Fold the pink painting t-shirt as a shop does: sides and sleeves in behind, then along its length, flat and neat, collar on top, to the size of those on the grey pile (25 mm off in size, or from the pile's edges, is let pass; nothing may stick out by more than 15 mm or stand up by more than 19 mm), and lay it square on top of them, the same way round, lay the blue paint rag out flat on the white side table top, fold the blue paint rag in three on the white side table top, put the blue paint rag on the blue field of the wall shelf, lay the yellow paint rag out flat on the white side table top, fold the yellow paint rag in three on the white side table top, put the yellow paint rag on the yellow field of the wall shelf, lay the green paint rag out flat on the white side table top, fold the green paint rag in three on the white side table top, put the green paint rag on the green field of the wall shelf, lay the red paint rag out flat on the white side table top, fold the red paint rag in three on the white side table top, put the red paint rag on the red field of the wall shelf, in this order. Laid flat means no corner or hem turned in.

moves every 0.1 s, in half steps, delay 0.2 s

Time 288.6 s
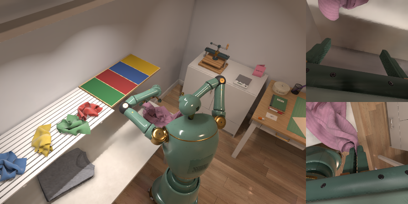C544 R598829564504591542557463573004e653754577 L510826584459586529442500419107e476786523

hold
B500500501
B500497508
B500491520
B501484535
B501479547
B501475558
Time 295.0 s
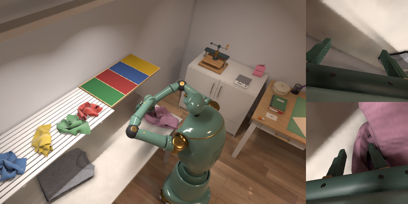C544 R512868590474593526588512546049e589794605 L493826541450586505489500401107e493786471

hold
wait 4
R502498499500500500490
hold
hold
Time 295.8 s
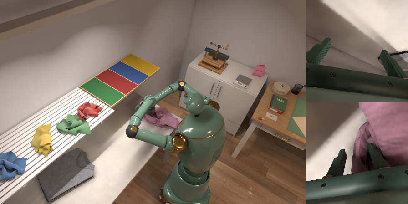C544 R512869590474593527588512546049e589794605 L493826541450586505489500401107e493786471

R501498502
R501498502500500500490
hold
R502498499500500500490
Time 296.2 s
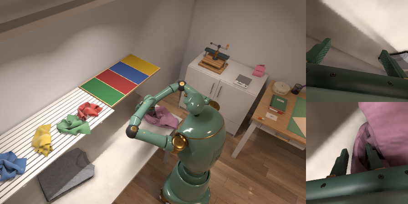C544 R512869590474593526588512546039e589794605 L493826541450586505489500401107e493786471

R503498501
hold
hold
R502500499500500500491
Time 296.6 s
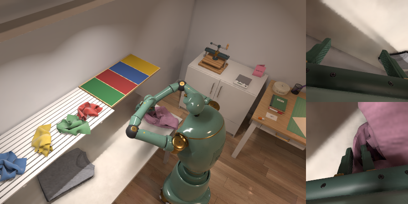C544 R513869590474593526588512546019e589794605 L493826541450586505489500401107e493786471

hold
R503498501
R503498501
hold
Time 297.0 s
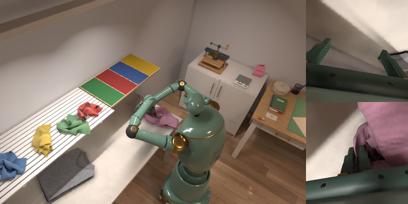C544 R513869590474593526588512546009e589794605 L493826541450586505489500401107e493786471

R502500499500500500495
R502500499500500500495
hold
R503498501
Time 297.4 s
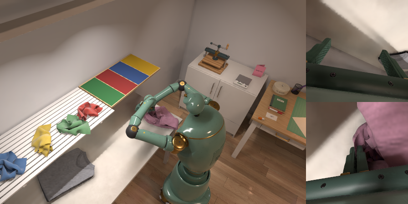C544 R513869590474593526588512546003e589794605 L493826541450586505489500401107e493786471

hold
hold
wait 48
R507484496501498502500 L499508494502504499500
R512464493503498505500 L497518488504508500491
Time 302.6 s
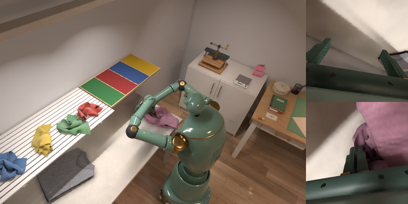C544 R513869590474593526588512546003e590794606 L493826541450586505489500401107e493786471

R518440487506496506500 L496528482506512499500
R523422483508496505500 L495538480506518499488
R525416484508496505500 L492540479508520497500
R528416485509494506500 L492538479508518497496
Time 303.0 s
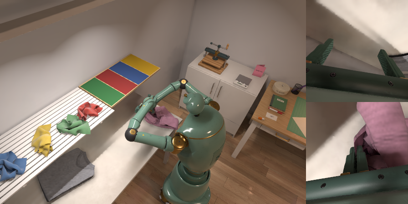C544 R516859588470591529586513549003e593785607 L492831538451587512482503402090e491795464

R532418483511492510500 L494534483506516499500
R535418481515492512500 L496532486505514497500
R536420478517490513500 L495528489505510497500
R537418477518490514500 L495526492503510498496
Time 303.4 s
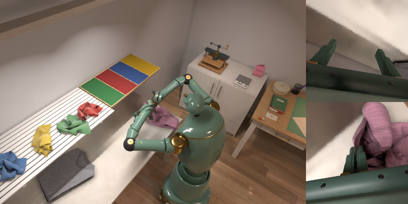C544 R522841585462586534583515554003e601772607 L490839535455587522469509405086e491805454

R541420479518490514500 L497524492503510498500
R541420482518488514500 L497524492503510498500
R541420482518488514500 L496524490503510498500
R541418479518490514500 L495524492503510498496
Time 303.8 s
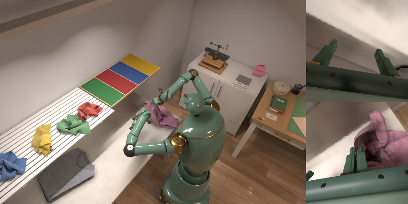C544 R530826581451577541577516562003e608762605 L489844533459587528463512408082e491810449

R540420477518490514500 L496522493503510498500
R539422476517490516500 L496522493505510497500
R532438480515492512500e535478495 L499518494503508498500
R522456486510494508500e516496507 L499514494502504499500
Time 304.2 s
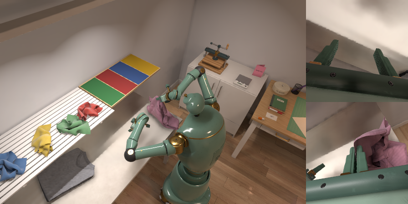C544 R539807576438563546569515571003e621750602 L488850531463587533455515412078e493815442

R510478494505496504500
L501502497500500500503
hold
L500498500500500500496
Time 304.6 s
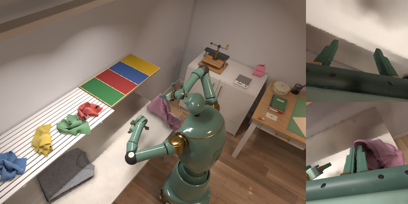C544 R543799574433557547565515575003e624749602 L487853530465587535453516413079e494815440

hold
hold
hold
hold
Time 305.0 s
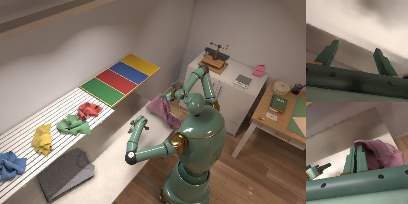C544 R543799574433557547565514575003e624749602 L487853530465587535453516413077e494815440

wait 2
R502496499 L502498499
R501492497 L502492499
R501484497e504482491 L502484499501500502500e503492498
R502476496e509470488 L502478499e508484497
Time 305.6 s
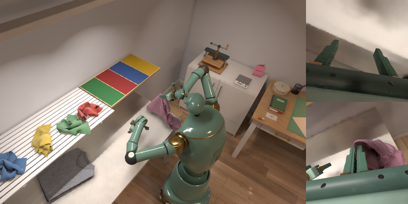C544 R543798573433557547565515575003e624749602 L487852530465587535453516413077e494815440

R505470497501500502500e510466489 L503472498e508476497
R503466498e510464489 L503466501e509470499
R502460499e511460488 L501460502e509464499
R502452499e514456489 L502452499e510458496
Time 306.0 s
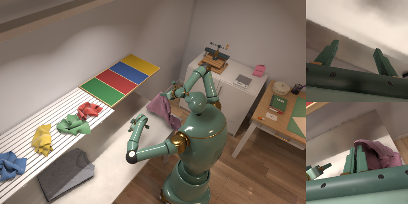C544 R543792573433557547565515575003e626741600 L487846530465586536453517413077e496810440

R503448498e514456489 L502448496e510456496
R502446499e514456489 L502446499e510454496
R500452500e511458491 L500452500e509456499
R500454500e511460491 L500454500e509456499
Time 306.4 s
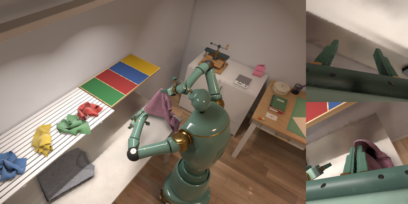C544 R544783573433557547565515575003e629734598 L488837530464586536453517413077e497803439

R502458499e509462492 L502458499e508460497
R502460499e507464493 L502460499e510462496
R502458499e507462493 L500458500e508460497
R502460499e506464494 L502460499e508462497
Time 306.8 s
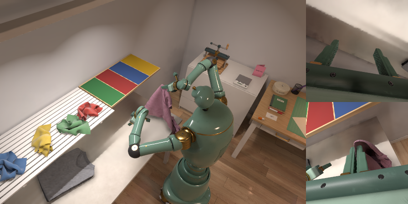C544 R543772573433557547565515575003e631723595 L488826530464586536453517413077e500791439

R502462499e506464494 L502462499e508462497
R502458499e506462494 L501460502e508462497
R502456499e506460494 L500460500e509460499
R500456500e506460494 L502456499e508456497
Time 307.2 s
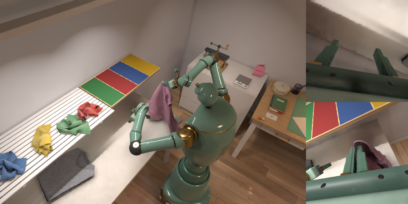C544 R544765573433557547565514575003e632717594 L488818530465586536453516413077e501784439

R500458500e506462494 L502458499e508458497
R502460499e504462495 L500460500e506462499
R502458499e506460494 L500458500e506460499
R500458500e504462495 L502456499e506458499
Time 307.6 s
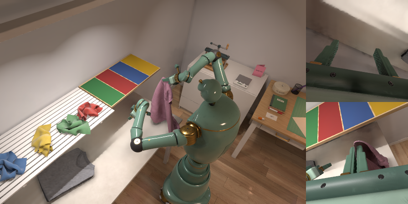C544 R543755573433557547565515575003e634708593 L488809530465586536453517413077e503775439

R500458500e504462495 L502460499e506460499
R502456499e505462497 L500458500e506460499
R502456499e505460497 L500458500e506458499
R503458501e504460495 L502458499e506460499
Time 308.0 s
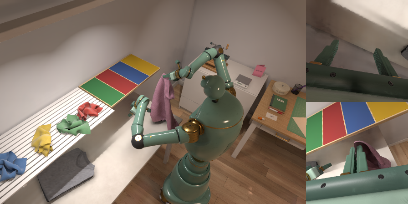C544 R543746573433557547565515575003e635700592 L488800530465586536453516413077e504766439

R500460500e502462496 L502458499e506460499
R500458500e502462496 L500456500e504458500
R500460500e502462496 L501460502e504460500
R502458499e503462498 L501460502e504460500
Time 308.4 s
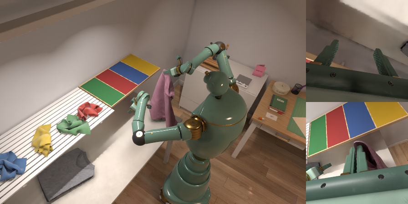C544 R543737573433557547565515575003e636691591 L487791530464586536453516413077e506757439

R502456499e503460498 L502458499e504460500
R502456499e502460496 L501458497e504460500
R500460500e501462497 L500460500e504460500
R500460500e502462499 L500460500e504460500
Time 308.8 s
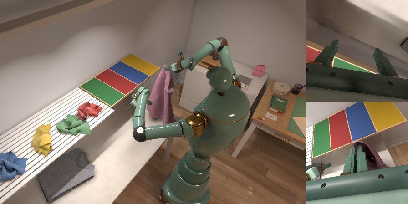C544 R543727573433557547565515575003e636680590 L487781530464586536453516413077e507746439

R500456500e502460499 L500458500e504458500
R502458499e502460499 L502458499e504458500
R502458499e502460499 L502458499e503460501
R502458499e502460499 L502458499e503460501
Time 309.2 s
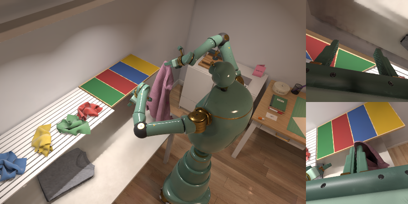C544 R543719573433557547565515575003e637674590 L487773530465586536453517413077e507739439

R500458500e502460499 L500458500e503460501
R500458500e500462500 L500460500e503460501
R502464499e498462501 L500464500e503462501
R502472499e498466501 L502472499e503468501
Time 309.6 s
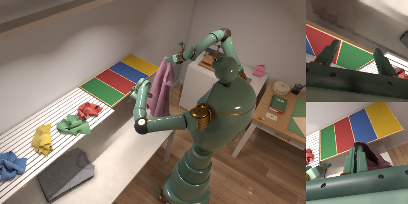C544 R543709573433557547565515575003e637663590 L487763530465586536453517413077e508728439

R500478500e498476501 L502478499e502476499
R500484500 L502486499
L500492500
hold
